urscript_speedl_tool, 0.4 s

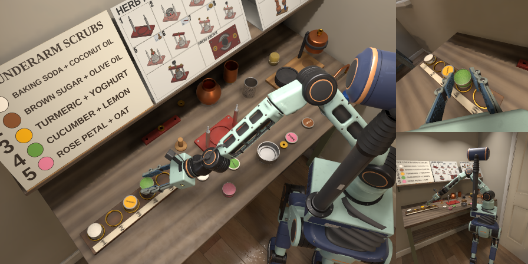R -173 1087 473, -80 60 1, 1 0 100, 46. Base. Camera 1174, 0 85 53, 100 0 0

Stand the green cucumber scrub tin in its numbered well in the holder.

speedl(in_tool([0.002, -0.010, 0.010, 0.02, 0.00, -0.01]), a=5)
rq_move(180)
set_base([0.000, 0.000, 0.000])
